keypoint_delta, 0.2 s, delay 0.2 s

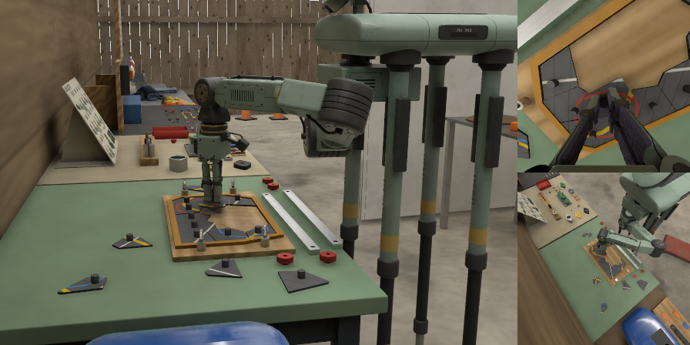R -105 377 1402, 0 100 0, -33 0 -94, 12. Base. Camera 428, 0 22 97, 100 0 0

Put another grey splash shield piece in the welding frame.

R500495500496500490504500511 B500500500
